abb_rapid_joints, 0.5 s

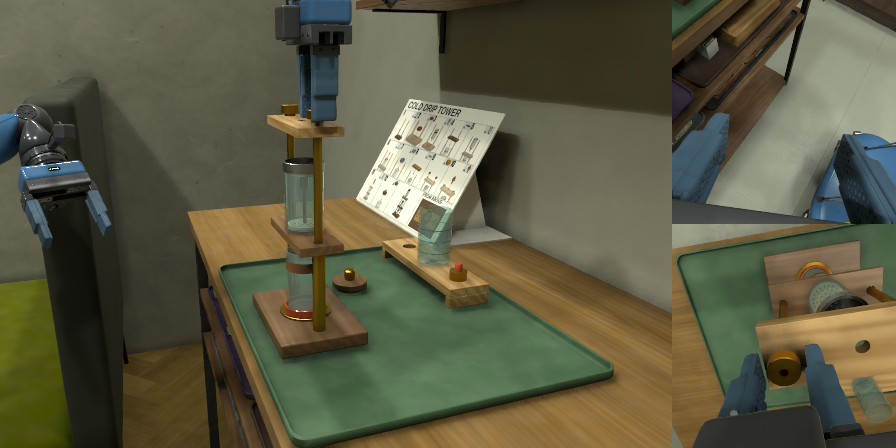R joints -13 72 35 0 -107 -168, 733 -64 315, 0 0 -100, -2 100 0, 33. L joints 30 -4 113 50 -107 100, 426 226 111, 30 -68 -67, -92 -40 0, 80. Torso joints 756. Base. Camera 519 -718 378, 33 90 -29, 94 -34 0
T_ROB_R: MoveAbsJ [-13.1,72.1,34.6,0.0,-106.8,-168.1], vmax, fine, tool0;
T_ROB_R: g_MoveTo 32.8;
T_ROB_L: MoveAbsJ [30.2,-4.3,112.7,50.4,-106.9,99.8], vmax, fine, tool0;
T_ROB_L: g_MoveTo 79.9;
Set_torso [756.1];
Set_base [0.0,0.0,0.0];

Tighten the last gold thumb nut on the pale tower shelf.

T_ROB_R: MoveAbsJ [-13.1,72.2,34.4,0.0,-106.7,-167.8], vmax, fine, tool0;
T_ROB_R: g_MoveTo 0.0;
T_ROB_L: MoveAbsJ [30.2,-4.2,112.7,50.4,-106.9,99.8], vmax, fine, tool0;
Set_base [0.1,0.0,0.0];
